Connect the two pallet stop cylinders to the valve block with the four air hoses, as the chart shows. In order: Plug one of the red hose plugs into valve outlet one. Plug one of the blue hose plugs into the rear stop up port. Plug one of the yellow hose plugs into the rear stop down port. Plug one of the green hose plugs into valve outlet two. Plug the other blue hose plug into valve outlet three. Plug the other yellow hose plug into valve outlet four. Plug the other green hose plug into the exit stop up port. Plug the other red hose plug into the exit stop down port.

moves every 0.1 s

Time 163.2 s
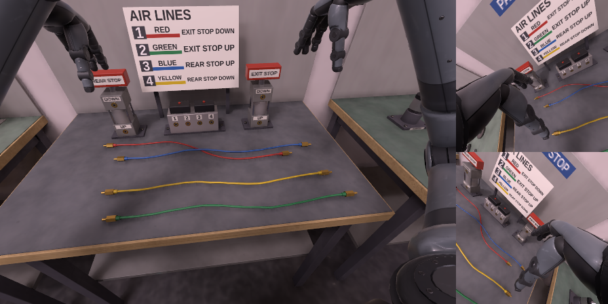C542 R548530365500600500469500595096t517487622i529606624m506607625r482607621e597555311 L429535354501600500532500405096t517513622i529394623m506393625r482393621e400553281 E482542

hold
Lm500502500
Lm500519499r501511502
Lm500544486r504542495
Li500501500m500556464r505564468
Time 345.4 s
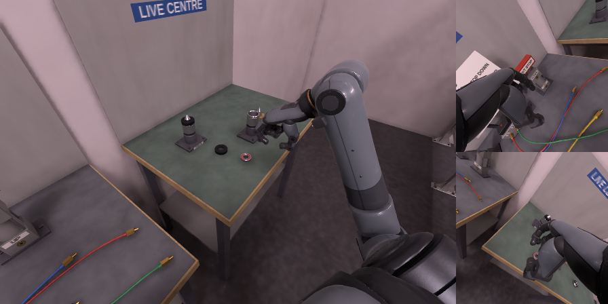C542 R531585357499600500419499558015t517524608i526568609m506544575r487540567e582605296 L369579272501600500549500413038t517491623i527416625m506456575r487460567e413501172 E472542

B504500561
B503500556
B503500550
R501500500 L501499501 B503500544
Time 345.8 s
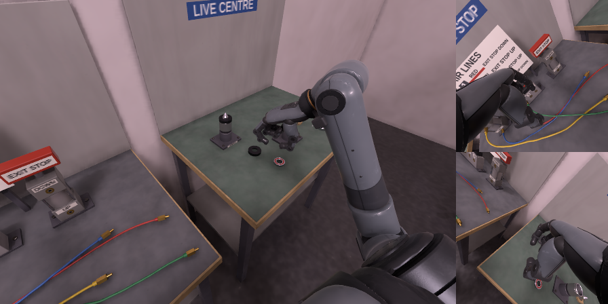C542 R531585357499600500419499558015t517524608i526568609m506544575r487540567e582605297 L369579272501600500549500413038t517491623i527416625m506456575r487460567e413501172 E472542

B502500537
B502500530
R501500499 B502500523
Le497503498 B501500516
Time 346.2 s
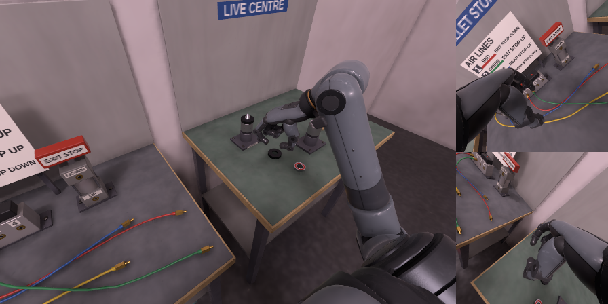C542 R531585357499600500419499558015t517524608i526568609m506544575r487540567e582605296 L369579272500600500549500413038t517491623i527416625m506456575r487460567e413501172 E472542

R501500500 L501500501e490513492 B500500509
hold
hold
hold
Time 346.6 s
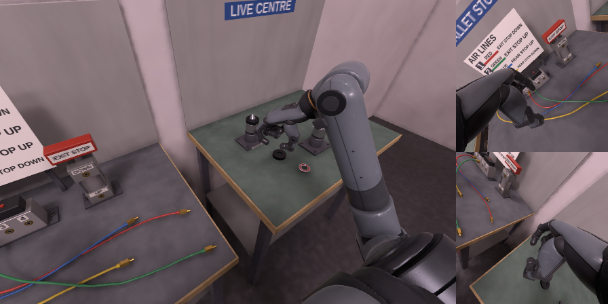C542 R531585357499600500419499558015t517524608i526568609m506544575r487540567e582605296 L369579272501600500549500413038t517491623i527416625m506456575r487460567e410504170 E472542

hold
B500500500 E505500
E526501
E557503
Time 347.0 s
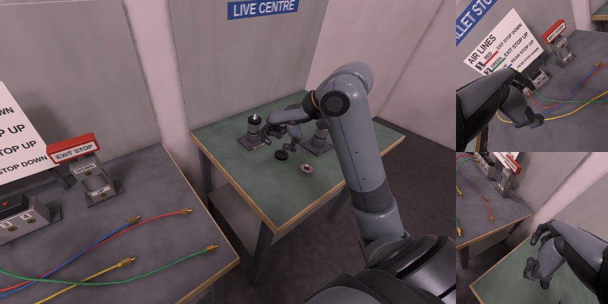C542 R535585356499600500421499561015t517524608i526568609m506544575r487540567e584605293 L370579276500600500546500411038t517491623i527416625m506456575r487460567e408504172 E474542

E590505
E612506
E618506
E606505
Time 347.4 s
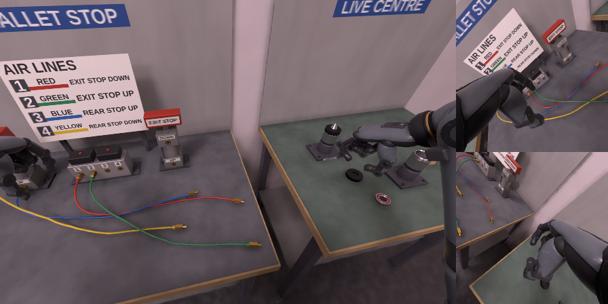C543 R584585330499600500453499588015t517524608i526568609m506544575r487540567e602605253 L401579326500600500505500400038t517491623i527416625m506456575r487460567e392504216 E498543

E577503
hold
hold
hold
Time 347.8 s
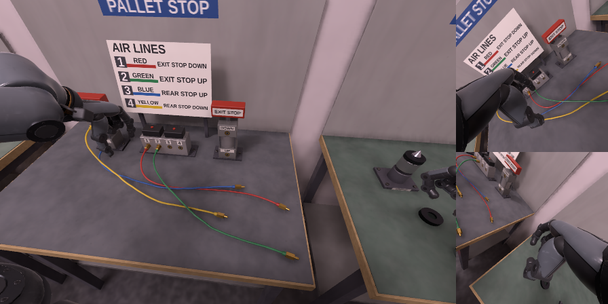C544 R607585304500600501478499598015t517524608i526568609m506544575r487540567e604605225 L429579349500600500479500402038t517491623i527416625m506456575r487460567e392504245 E514544

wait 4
Lt500501500i500499500
Lt500505501i500494501
Lt500512501i501487501
Lt501517499i502483499
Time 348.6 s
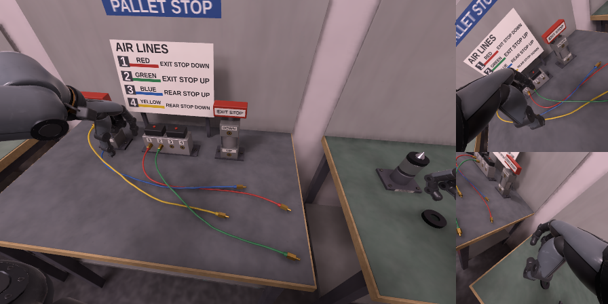C544 R607585304500600501478499598015t517524608i526568609m506544575r487540567e604605225 L430579349500600500478500402047t516496624i527410626m506456575r487460567e392504245 E514544

Lt500517498i501485498
hold
hold
hold
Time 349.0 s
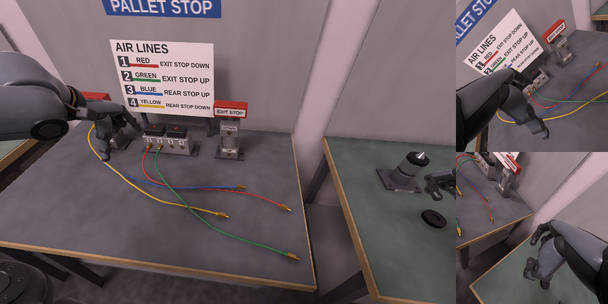C544 R607585304500600501478499598015t517524608i526568609m506544575r487540567e604605225 L430579349500600500478500402071t516513622i529395624m506456575r487460567e392504245 E514544

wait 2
L500501501
L501504503499499499500
L503507505498498498500e492508510
L504510508497497498500
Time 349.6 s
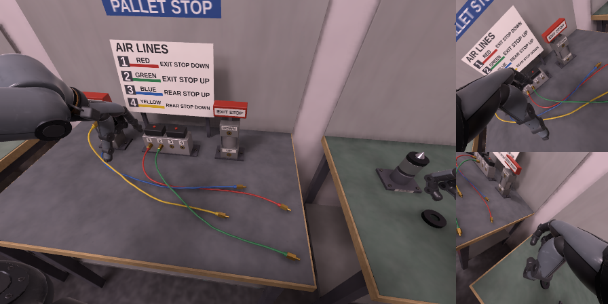C544 R607585304499600501478499598015t517524608i526568609m506544575r487540567e604605225 L431580350502600498479499402071t516513622i529395624m506456575r487460567e390505248 E514544

L505513510497496497500e488515519
L507517511496496497500
L509519513496495497500e487522526
L512523514496494497500
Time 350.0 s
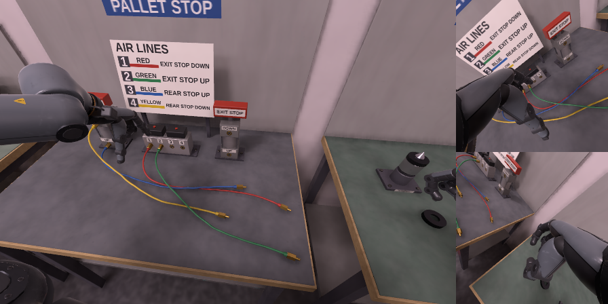C544 R607585304500600501478499598015t517524608i526568609m506544575r487540567e604605225 L434588355507599492486493401071t516513622i529395624m506456575r487460567e385513258 E514544

L515526515496494498500
L518530516496493498500
L522532516496493498500
L527534515497492499500e500538540
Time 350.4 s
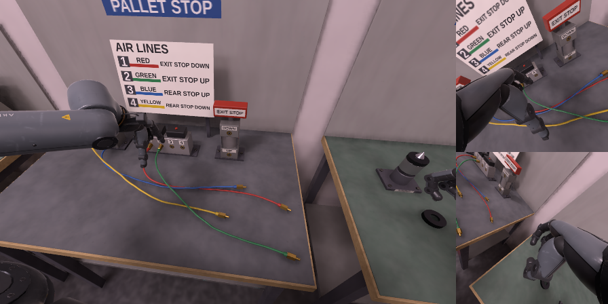C544 R607585304500600501478499598015t517524608i526568609m506544575r487540567e604605225 L442601361511598486496487401071t516513622i529395624m506456575r487460567e382527274 E514544

L531535514498492500500
L536534513499493500500
L539535510499493500500e515538538
L542533507501492500500
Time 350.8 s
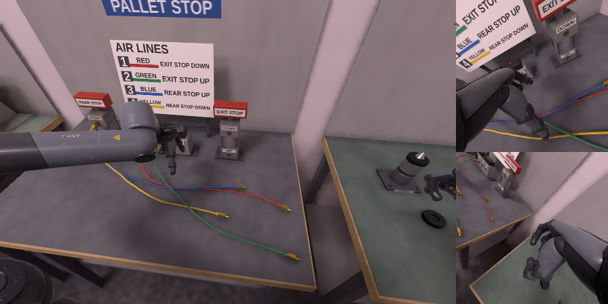C544 R607585304500600501478499598015t517524608i526568609m506544575r487540567e604605224 L457616367513598484507483402071t516513622i529395624m506456575r487460567e386545291 E514544

L545530505503493500500e524535534
L547527502504494500500
L547522500505494500500
L546520497505495499500e530528523
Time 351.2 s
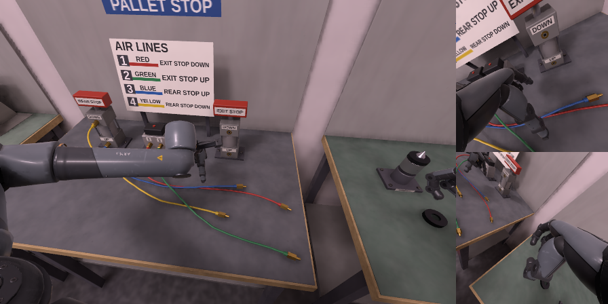C544 R607584304500600501478499598015t517524608i526568609m506544575r487540567e604604225 L477627368514598490517488402071t516513622i529395624m506456575r487460567e397559305 E514544

L544516495506496499500
L541512494506497499500
L536510492506497498500e525518512
L531506493505498498500
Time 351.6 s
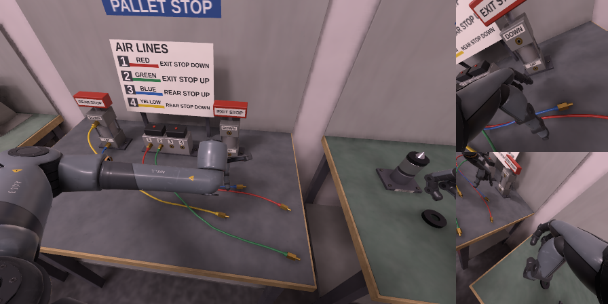C544 R607585304500600501478499598015t517524608i526568609m506544575r487540567e604605225 L495634366516599500522496403071t516513622i529395624m506456575r487460567e410569312 E514544

L526504494504498498500
L519503494503499498500
L511501496503499499500
L505500498
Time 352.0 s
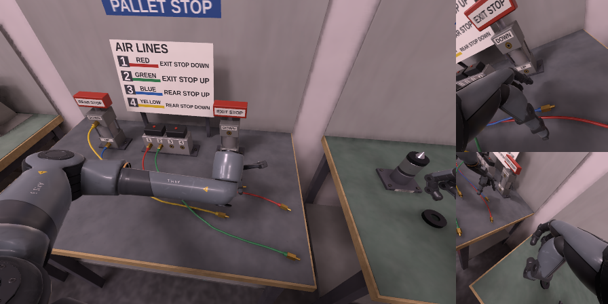C544 R607585304500600501478499598015t517524608i526568609m506544575r487540567e604605225 L504635364518598505524500403071t516513622i529395624m506456575r487460567e416574314 E514544

L502500499500500499500
hold
hold
L500502500t501494502i500502501
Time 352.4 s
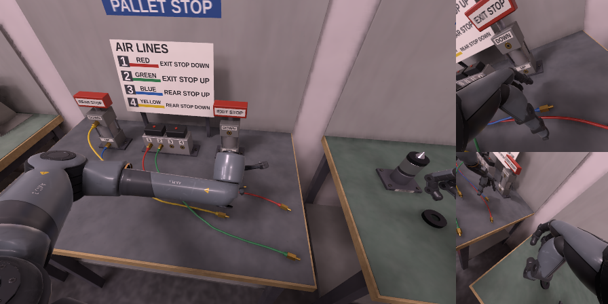C544 R607585304500600501478499598015t517524608i526568609m506544575r487540567e604605225 L505635363519598505525500403071t516513622i529395624m506456575r487460567e416574314 E514544

L500504500t500488502i499508501
L500507500t500485502i499511501e501500501
L499509500i499511500
L499511500i499511494
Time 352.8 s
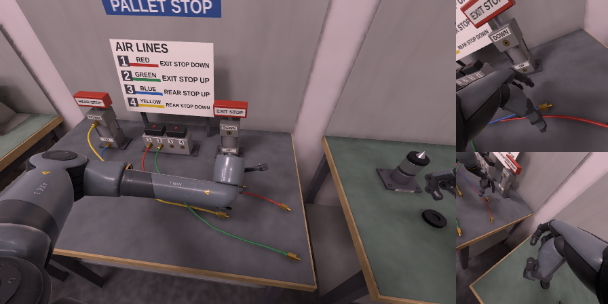C544 R607584304499600501478499598015t517524608i526568609m506544575r487540567e604605225 L505638364519598505524500403052t517499625i528406625m506456575r487460567e417575314 E514544

L500513500i499512490
L500513500t500512498i499513485
L500513501t500513499i499511489
L500512501i499510494
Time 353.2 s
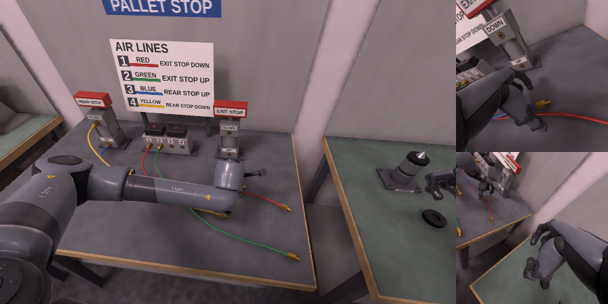C544 R607584304500600501478499598015t517524608i526568609m506544575r487540567e604605225 L505643364519598505525500403049t517505624i527423611m506456575r487460567e418577314 E514544

L500511499t500499500i500499501
L499508499t500490501i500501499m500500499r500500499
L500504500t500496500i500503499m500500501r500501500
Lt500494500i499507498
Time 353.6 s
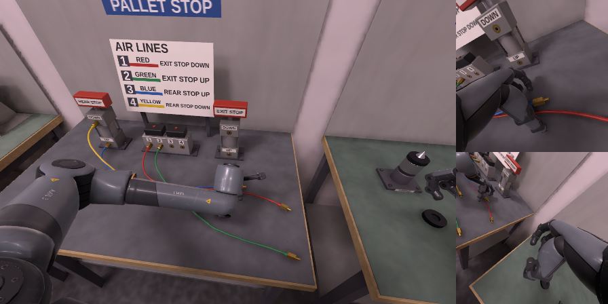C544 R607584304500600501478499598015t517524608i526568609m506544575r487540567e604605225 L505647364519598505524500403046t516503624i526426609m506456574r487460566e418579313 E514544

L500501500t500492497m500500501r500500501
Lt501488492
Lt501487488
Lt500487486
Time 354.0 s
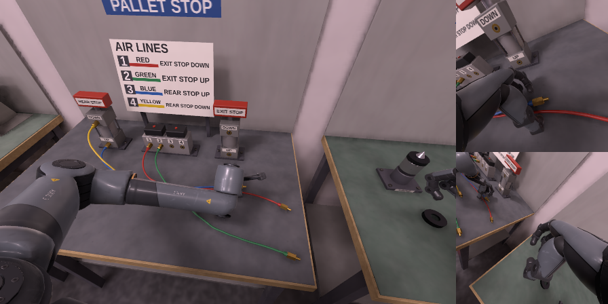C544 R607584304500600501478499598015t517524608i526568609m506544575r487540567e604605225 L505647364519598505524500403031t517491617i526431609m506456575r487460567e418579313 E514544

Lt500489490
Lt500489495
Lt500499501i500502500
Lt500499500i500504499m500500498r500500498
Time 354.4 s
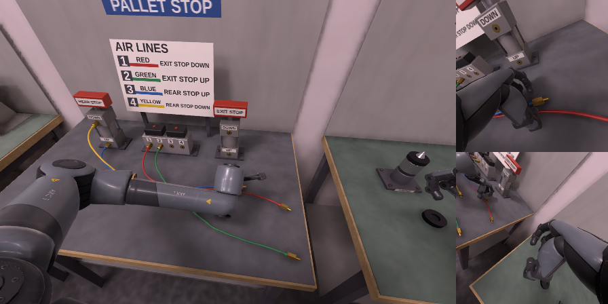C544 R607584304500600501478499598015t517524608i526568609m506544575r487540567e604605225 L505647364519598505524500403019t517479608i526432609m506456575r487460567e418579313 E514544

Lt500498499i500500501m500500499r500500499
Lt500498499i500500499
L501500500t500495498i500502499m500500499r500500499
Lt500498500i500499500m500500501r500500501
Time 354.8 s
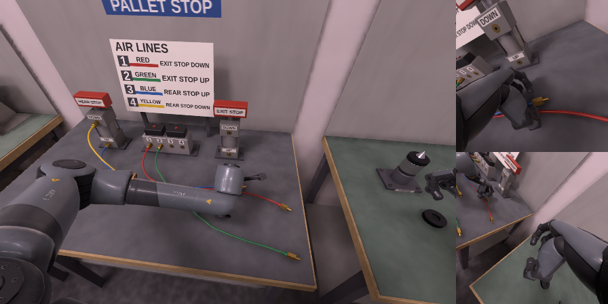C544 R607584304500600501478499598015t517524608i526568609m506544575r487540567e604605225 L505647364519598505524500403017t517478607i526433608m506456574r487460566e418579313 E514544

Lt500498500i500498501
hold
hold
L500502500
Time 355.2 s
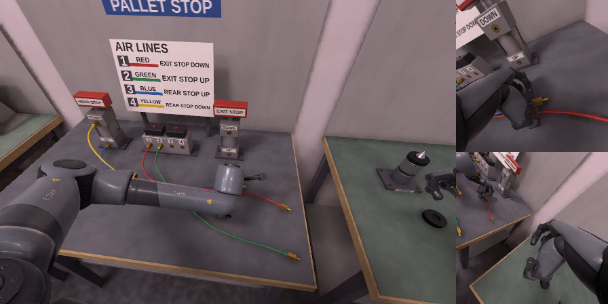C544 R607584304500600501478499598015t517524608i526568609m506544575r487540567e604605225 L505647364519598505524500403016t518476607i526432609m506456575r487460567e419579313 E514544

L501504500
L501504500
L501503501
L501502503
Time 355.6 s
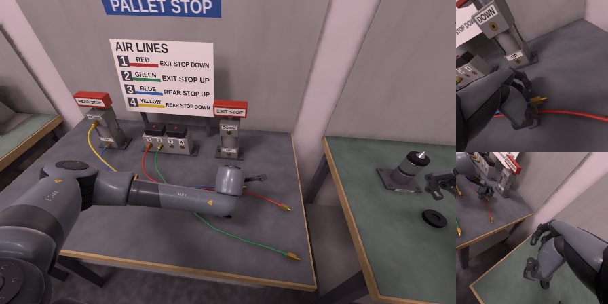C544 R607584304500600501478499598015t517524608i526568609m506544575r487540567e604605225 L505649364519598505525500403016t518476607i526431609m506456575r487460567e419580313 E514544

L500501505e503496502
L500499507500498500500
L500500508500497500500
L500500507500497500500
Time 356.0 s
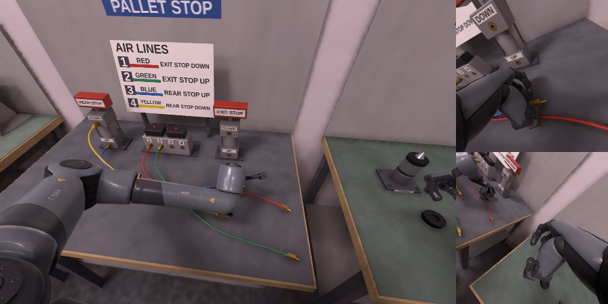C544 R607585304500600501478499598015t517524608i526568609m506544575r487540567e604605225 L505650367519598505527500404016t518476607i526431609m506456575r487460567e421580314 E514544

L500499508500496500500
L500499508500496500500
L500498508500497500500
L499499507500497500500
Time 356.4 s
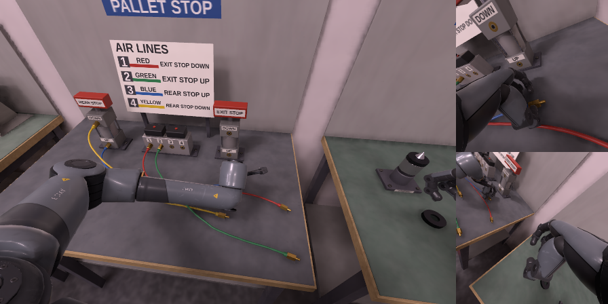C544 R607585304500600501478499598015t517524608i526568609m506544575r487540567e604605225 L505649370519598506532500405016t517476607i526431609m506456575r487460567e423581314 E514544

L500500506500497500500
L501500505
L501500505501498500500
L500500504501498500500
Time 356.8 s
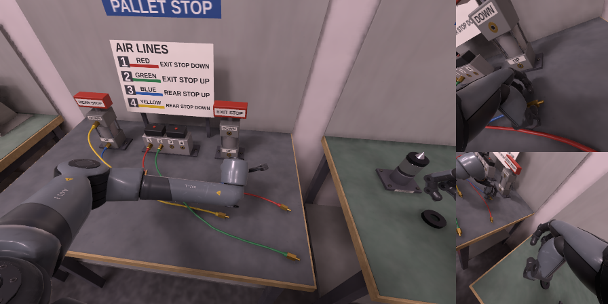C544 R607585304500600501478499598015t517524608i526568609m506544575r487540567e604605225 L506649372518598507535500406016t517476607i526431609m506456575r487460567e425581315 E514544

L500500503500498500500
L500500502
hold
hold
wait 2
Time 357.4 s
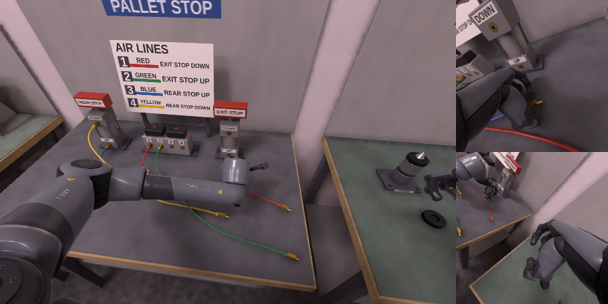C544 R607585304500600501478499598015t517524608i526568609m506544575r487540567e604605225 L506649373518598508537500407016t518476607i526431609m506456575r487460567e425581315 E514544

L499500498
L497500497
L495500496500499500500
L494501496500498500500
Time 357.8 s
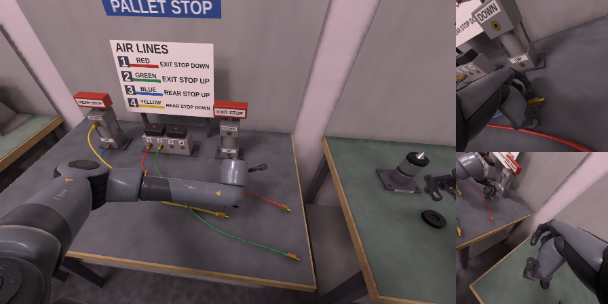C544 R607585304500600501478499598015t517524608i526568609m506544575r487540567e604605225 L504650372518598508538500407016t518476607i526431609m506456575r487460567e424581314 E514544

L495505498
L498508499500499500500
L499508499
L499506500
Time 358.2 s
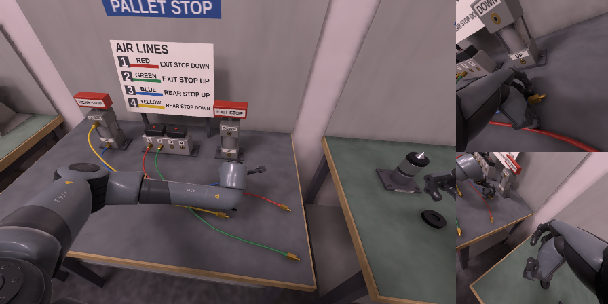C544 R607585304500600501478499598015t517524608i526568609m506544575r487540567e604605225 L503652372518598508539500408015t518476607i526431609m506456575r487460567e424583314 E514544

L499505500
hold
Lt499500501
Li500501500
Lt500497500i500504499m500500498r500500498
Lt500495499i500505498m500500497r500500497
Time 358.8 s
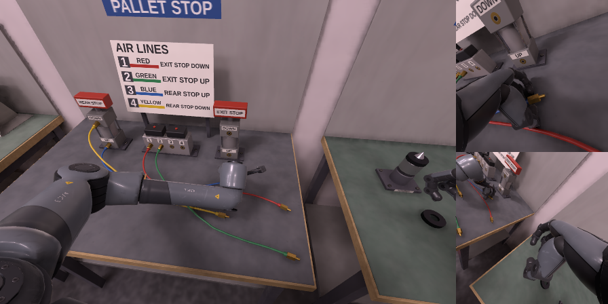C544 R607585304499600501478499598015t517524608i526568609m506544575r487540567e604605225 L504652372519598508539500408014t518475606i526432609m506456575r487460567e424583314 E514544

Lt500495500
Lt500492499i499507498m500500497r500500497
Lt501488497i499510496m500500497r500500497
Lt501488497i499511496m500500497r500500497
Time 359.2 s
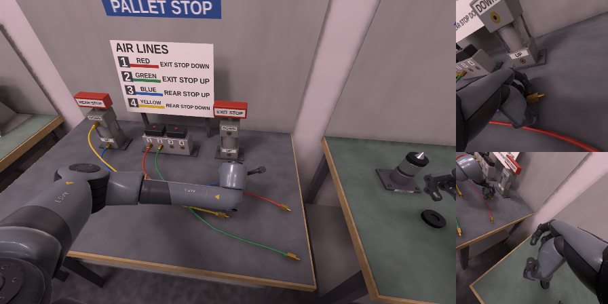C544 R607585304499600501478499598015t517524608i526568609m506544575r487540567e604605225 L503652372518598508539500408004t518469605i525439606m506456571r487460563e424583314 E514544

Lt501489497i499510496m500500497r500500497
Lt501489497m500500497r500500497
Li499511495m500500497
Lt502489496m500500497r500499498
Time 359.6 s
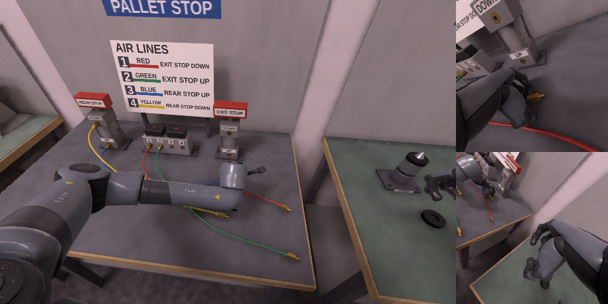C544 R607585304500600501478499598015t517524608i526568609m506544575r487540567e604605225 L503652372518598508539500408002t517466605i525439607m506456567r487460559e424583314 E514544

Lm500500497r500499498
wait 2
Lm500499499r500499499
L499502500
L499501500
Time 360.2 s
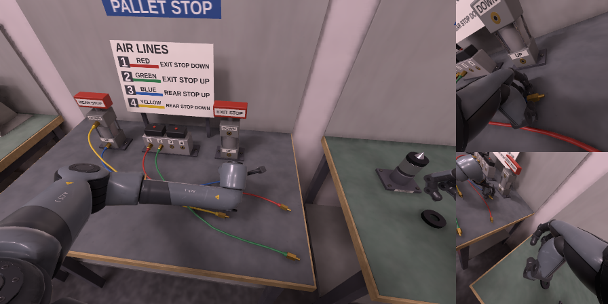C544 R607585304500600501478499598015t517524608i526568609m506544575r487540567e604605225 L503652371518598508539500408003t517466605i525439607m506455564r487458557e424583314 E514544

L499500501
L499499501
L500498500
L500497500t503493498i500508497r500499500e500496503
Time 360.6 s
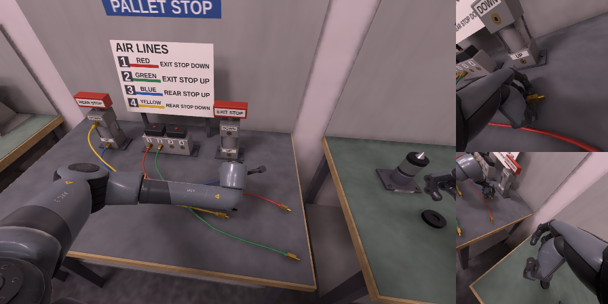C544 R607585304500600501478499598015t517524608i526568609m506544575r487540567e604605225 L503651371518598508539500408002t516466606i525440607m506455564r486458557e424583314 E514544

L500496500t503498499i500504498m500500499
hold
Lt502497499
Lt501493498i499506498
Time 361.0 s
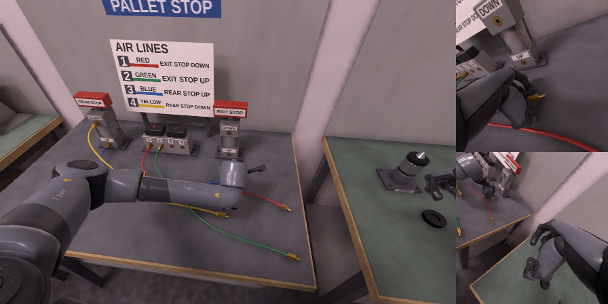C544 R607585304500600501478499598015t517524608i526568609m506544575r487540567e604605225 L503650371518598508539500408004t518468607i525440607m506455563r486457557e424581314 E514544

hold
hold
hold
hold
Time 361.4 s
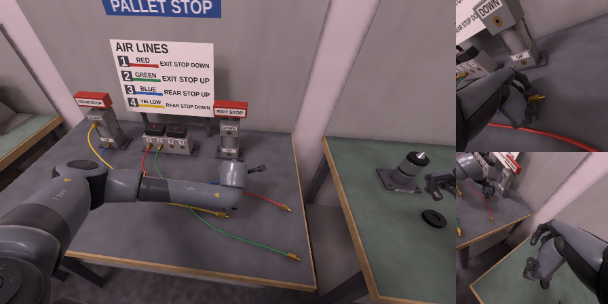C544 R607585304500600501478499598015t517524608i526568609m506544575r487540567e604605225 L503650371518598508539500408003t517467607i525440608m506455563r486457557e424581314 E514544

L499501500t502495498m500500501
L499503500t501496499i500504499
Lt500499500i500501500m500500501
Lt500501500i500499500m500500499
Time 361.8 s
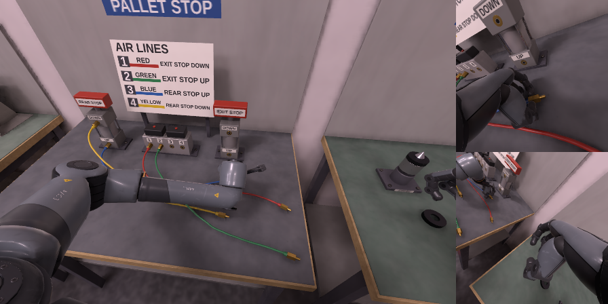C544 R607585304500600501478499598015t517524608i526568609m506544575r487540567e604605225 L503650372518598508539501408003t518467607i525440608m506455564r486457557e424581314 E514544

L500503500t500502500i500499500m500500499
Lt500503500i500498499
Lt500503500i500497500
Lt500505501i501495500m500501502r500501501
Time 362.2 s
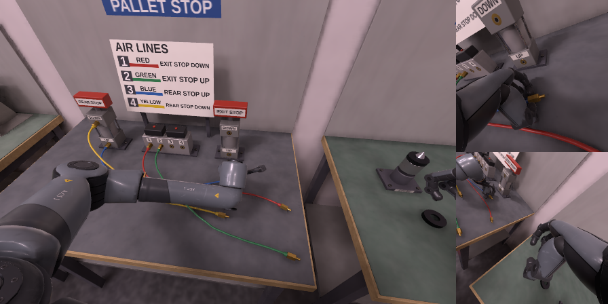C544 R607585304499600501478499598015t517524608i526568609m506544575r487540567e604605225 L503651371518598508539500408007t517470607i525437608m506455563r486457557e424581314 E514544

Lt500505501i501494501m500501506r500501505
Li500497501
Lm500500506r500501505
Lm500500506r500501505
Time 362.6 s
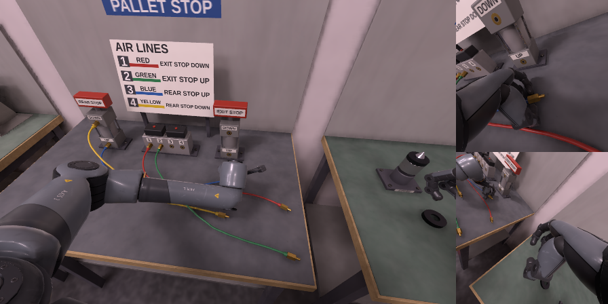C544 R607585304500600501478499598015t517524608i526568609m506544575r487540567e604605225 L503651371518598508539500408013t517474608i526433609m506456569r487458562e424582314 E514544

L499499498499499500500m500500506
L498499497498499500500r500501504
L498501498498499499500
L499502499
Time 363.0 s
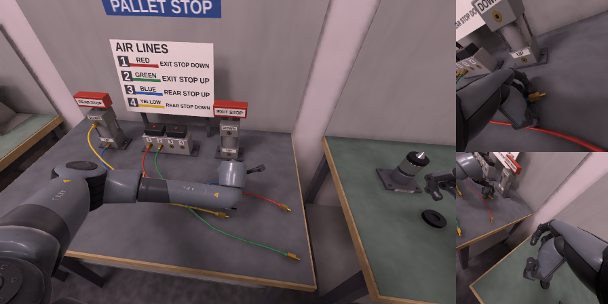C544 R607585304500600501478499598015t517524608i526568609m506544575r487540567e604605225 L503651370519598506540498408013t517474608i526434609m506456574r487460567e423582314 E514544

L500503500
L500503500
L500503500
Lt500497500i500503500
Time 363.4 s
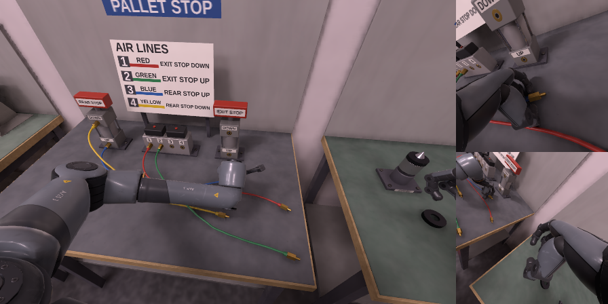C544 R607585304500600501478499598015t517524608i526568609m506544575r487540567e604605225 L503652371519598506540498408013t517474607i526434609m506456574r487460567e423582314 E514544

Lt500495500i500505500
L500503500
Li500505500
Li500504501
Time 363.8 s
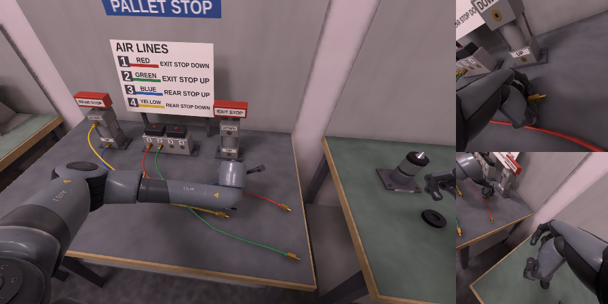C544 R607585304500600501478499598015t517524608i526568609m506544575r487540567e604605225 L503652371519598506540498408006t518470607i525439609m506456574r487460567e423582314 E514544

Lt500503500i500500501
Lt500500499i500502499m500500499r500500499
Lt501496498i500504497m500500497r500500497
Lt501493498i500505497
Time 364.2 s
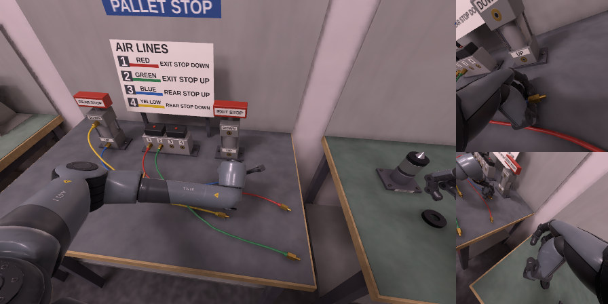C544 R607585304499600501478499598015t517524608i526568609m506544575r487540567e604605225 L503652371519598506540498408005t518470606i525441608m506456573r487460565e423582314 E514544

Lt501493498i500506497m500500497r500500497
Lt501489496i499509495m500500497r500500497
Lt501488496i499510495m500500497r500500497
Lt501486495i499511495m500500497r500500497
